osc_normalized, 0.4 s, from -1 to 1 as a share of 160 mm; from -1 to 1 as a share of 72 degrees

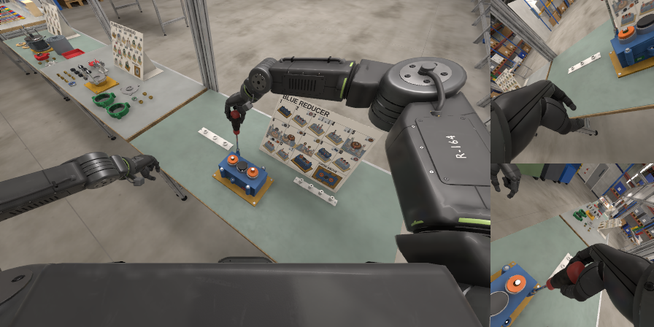R 591 33 1146, 0 -2 -100, 53 85 -2, 25, tips 12 20 104, 20 59 106, 5 55 104, -8 34 52, -18 33 47. L 421 323 1043, 0 0 -100, -99 17 0, 10, tips 13 -24 105, 13 -56 106, 5 -37 62, -9 -34 55, -18 -33 50. Base. Head 0 56. Camera 125 0 1550, 56 0 -83, 0 -100 0

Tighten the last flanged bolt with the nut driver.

[0.001, 0.002, 0.001, 0.000, 0.001, -0.616, 0.75, 0.000, 0.000, 0.000, 0.000, 0.000, 0.000, 0.000, 0.000, 0.000, 0.000, -0.001, -0.008, 0.002, 0.003, -0.009, -0.001, 0.002, 0.000, 0.000, 0.000, 0.000, 0.76, 0.000, 0.000, 0.000, 0.000, 0.000, 0.000, 0.000, 0.000, 0.000, 0.000, 0.000, 0.000, 0.000, 0.000, 0.000, 0.000, 0.000, 0.000, 0.000, 0.000]
